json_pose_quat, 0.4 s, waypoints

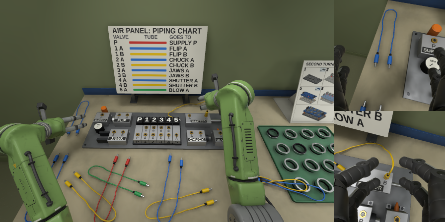R 627 -183 167, 72 0 -70, 18 -97 18, 30, tips 19 -23 146, 18 23 147, -18 23 147, -18 -23 147. L 540 420 120, 75 15 -64, 20 -98 0, 126, tips 18 74 147, 18 -74 147, -18 -74 147, -18 74 147. Base. Head 0 46. Camera 113 1 632, 70 0 -72, 0 -100 0
{"right": {"position": [0.627, -0.183, 0.167], "rotation": [0.049, 0.914, 0.117, 0.386], "gripper": 0.030, "thumb": [0.019, -0.023, 0.146], "index": [0.018, 0.023, 0.147], "middle": [-0.018, 0.023, 0.147], "ring": [-0.018, -0.023, 0.147]}, "left": {"position": [0.540, 0.420, 0.120], "rotation": [0.043, -0.902, -0.090, -0.420], "gripper": 0.126, "thumb": [0.018, 0.074, 0.147], "index": [0.018, -0.074, 0.147], "middle": [-0.018, -0.074, 0.147], "ring": [-0.018, 0.074, 0.147]}, "base": [0.000, 0.000, 0.000], "head": [0.000, 0.798]}

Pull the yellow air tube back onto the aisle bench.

{"right": {"position": [0.628, -0.192, 0.157], "rotation": [0.001, 0.914, 0.002, 0.406]}, "left": {"rotation": [0.044, -0.902, -0.090, -0.419]}}
